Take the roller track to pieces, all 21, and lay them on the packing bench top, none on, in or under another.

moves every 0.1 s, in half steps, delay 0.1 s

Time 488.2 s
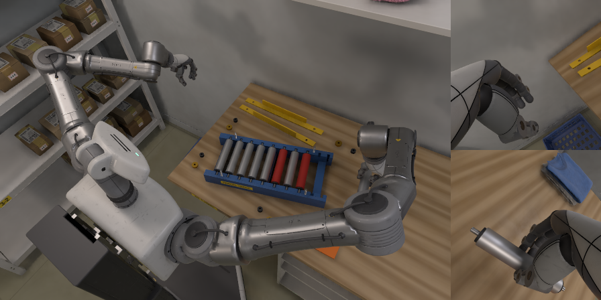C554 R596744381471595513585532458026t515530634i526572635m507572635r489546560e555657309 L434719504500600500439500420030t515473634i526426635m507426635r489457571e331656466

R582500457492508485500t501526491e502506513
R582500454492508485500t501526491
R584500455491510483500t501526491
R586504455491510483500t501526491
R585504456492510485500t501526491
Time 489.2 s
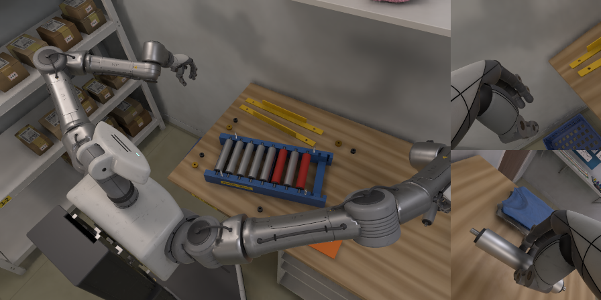C554 R640747358494600502582506443026t515530634i526572635m507572635r489546560e558666316 L434719504500600500439500420030t515473634i526426635m507426635r489457571e331657465

R533544482497504492500t501526491
R514558491498502493500t501526491
R500562497t501526491
R493554499t501526491
R494540500t501526491
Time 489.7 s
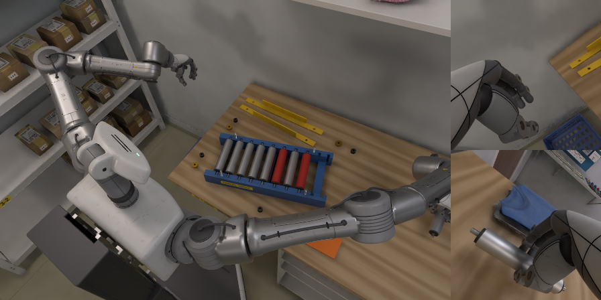C554 R647761354500600500580500440026t515530634i525572635m507572635r489546560e560677321 L434719504500600500439500420030t515473634i526426635m507426635r489457571e331657465

R497526500500500500500t501526491
R499516501t501526491
R499510501t501526491
R497506500t501526491
R497502497t501526491
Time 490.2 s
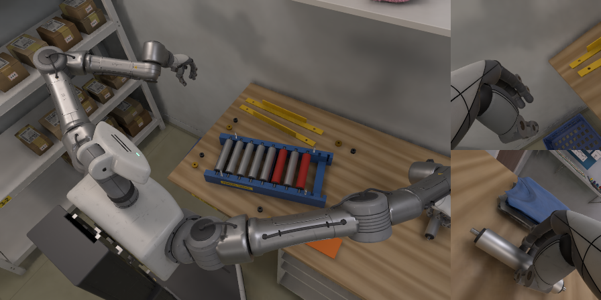C554 R647767354499600500580500440026t515530634i525572635m507572635r489546560e560682323 L434719504500600500439500420030t515473634i526426635m507426635r489457571e331657465

Rt501526491
R499496499t501526491
R497496500t500526491
Rt500526491
Rt500526491
Rt500526491
Rt500526491
R496494499t500526491
Rt500526491
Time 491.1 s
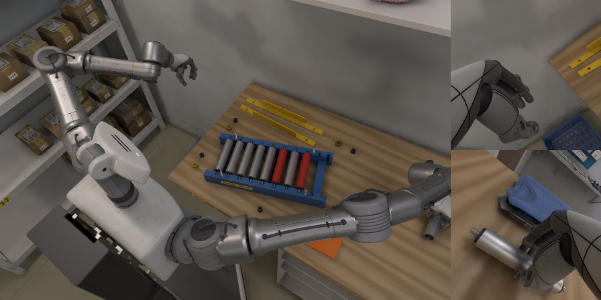C554 R647768354500600500580500440026t515530634i525572635m507572635r489546560e560682323 L434719504500600500439500420030t515473634i526426635m507426635r489457571e331657465

Rt500526491
Rt500526491m500487495
Rt500526491
Rt500526491
Rt500526491
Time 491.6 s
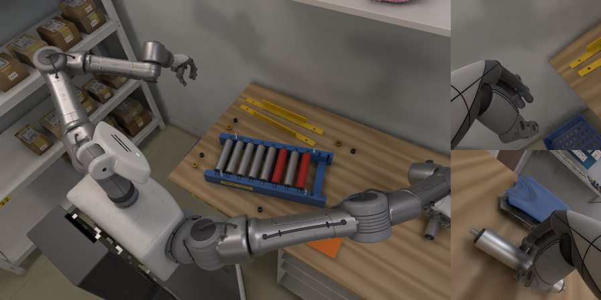C554 R647768354500600500580500440026t515530634i525572635m507572635r489546560e560682323 L434719504500600500439500420030t515473634i526426635m507426635r489457571e331657465

R497498500t500526491
Rt500526491
Rt500526491
Rt500526491
Rt500526491
Rt500526491
Rt500526491
R497498497t500514497i499494499m500493498
Rt500499500i500499500m500499500
Ri500501500m500501500
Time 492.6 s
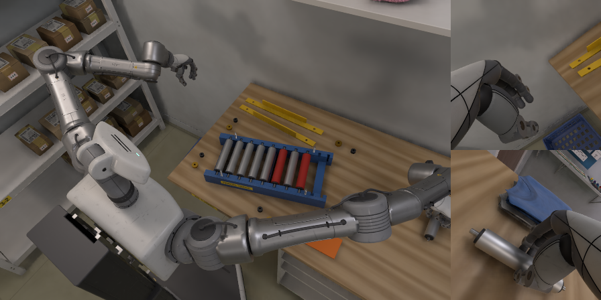C554 R647769354500600500580500440027t515529634i525572635m508572635r489546560e560682323 L434719504500600500439500420030t515473634i526426635m507426635r489457571e331657465

R497494500
Rt500500499i500502500m500501500
Rt500499500m500501500
Rt499495500i500505500m500505500r500500501
Rt499495500i500505500m500505500r500498505
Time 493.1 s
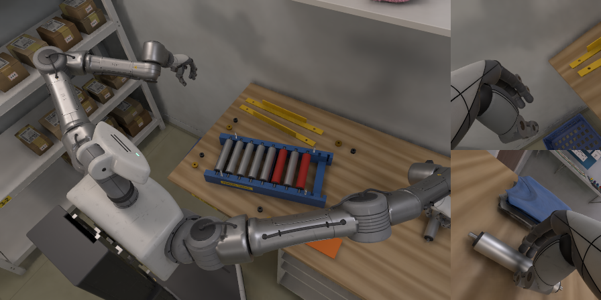C554 R647768354500600500580500440033t515526634i525575635m508575635r489546560e560682323 L434719504500600500439500420030t515473634i526426635m507426635r489457571e331657465

Rm499504500r500499506
Rt500498500r500499506
Rr500499506
hold
Rr500499503
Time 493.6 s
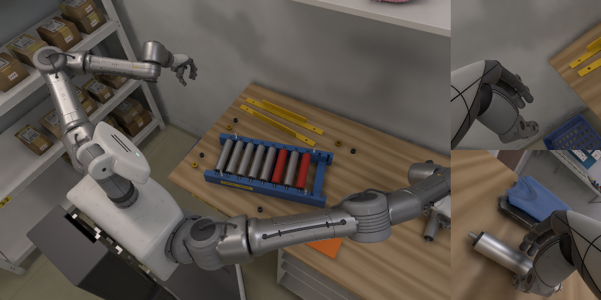C554 R647768354500600500580500440041t514522634i525579635m507579635r489544569e560682323 L434719504500600500439500420030t515473634i526426635m507426635r489457571e331657465

hold
hold
R497492500
R497486500
R499476499
R497468497
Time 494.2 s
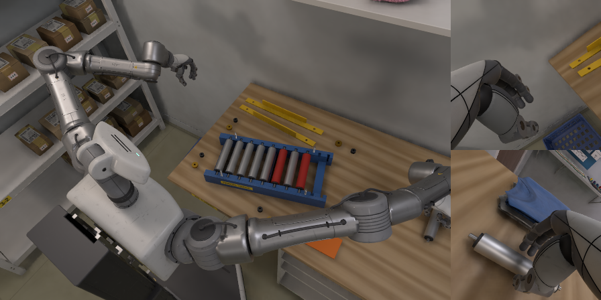C554 R647767354500600500580500440041t514522634i525579635m507579635r489543571e560682323 L434719504500600500439500420030t515473634i526426635m507426635r489457571e331657465

R499454499e497476503
R497440500
R494426500
R487418502
R471426511502498504500
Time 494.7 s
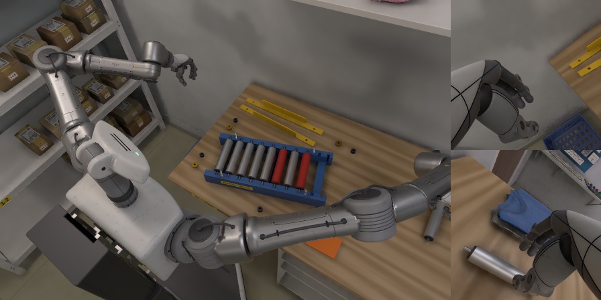C554 R646750355500600500580500440041t514522634i525579635m507579635r489543571e559671319 L434720504500600500439500420030t515473634i526426635m507426635r489457571e331656466

R450448521503494508500
R432472532506492511500
R418490541506492514500
R409496544508492515500
R405496545508492515500e491478492
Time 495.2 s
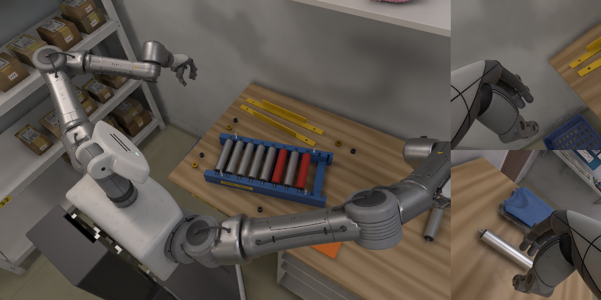C554 R631743363492600504583509445041t514522634i525579635m507579635r489543571e557663314 L434719504500600500439500420030t515473634i526426635m507426635r489457571e331656466

R405494545508492515500
R407494547508490518500
R411496545508490518500
R412500544506492517500
R411500545508492515500
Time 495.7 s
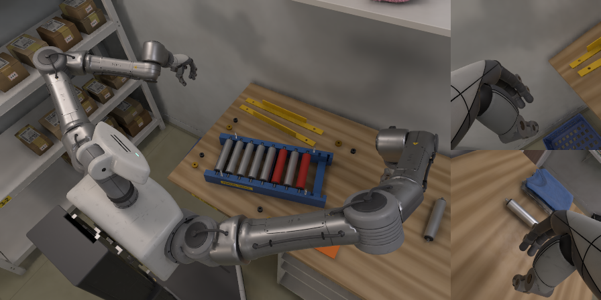C554 R607742375479597510585523453041t514522634i525579635m507579635r489543571e555658310 L434719504500600500439500420030t515473634i526426635m507426635r489457571e331657465

R408498545508490515500e499492510
R407498544509490517500
R408498542509492517500
R411500542506492517500
R412500544506490517500e499498524
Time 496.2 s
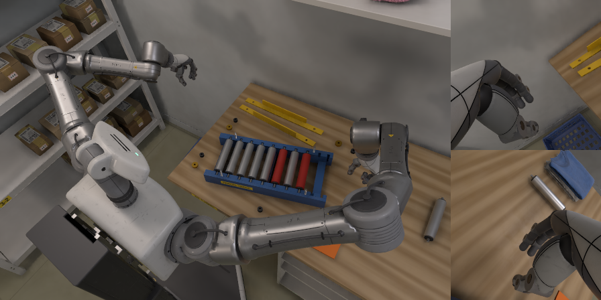C554 R583742387466593514585537462041t514522634i525579635m507579635r489543571e554655310 L434719504500600500439500420030t515473634i526426635m507426635r489457571e331657466

R411502545508490515500
R412500544508492515500
R415504541508492515500
R420510538507492513500
R434520529505494510500e501506531
